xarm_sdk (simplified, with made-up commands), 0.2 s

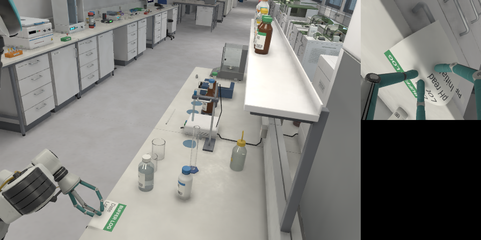R 438 156 7, 70 2 -72, -36 88 -32, 27, tips 0 -12 200, 31 18 199, -10 5 199. Base. Camera 889 -651 890, -16 88 -45, 97 21 7
arm.set_servo_cartesian([437.6, 156.2, 6.7, -155.8, 38.2, -142.2])
arm.set_gripper_position(129)
arm.move_thumb(0.0, -12.5, 200.1)
arm.move_index(30.8, 18.0, 199.2)
arm.move_middle(-9.6, 5.4, 199.2)
base.move(0.0, 0.0, 0.0)

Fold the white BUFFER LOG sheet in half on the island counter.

arm.set_servo_cartesian([436.0, 156.3, 5.9, -155.4, 38.7, -142.2])
arm.set_gripper_position(117)
arm.move_thumb(0.0, -8.0, 199.0)
arm.move_index(30.8, 17.4, 199.2)
arm.move_middle(-9.3, 5.4, 199.0)
base.move(0.2, 0.1, 0.0)
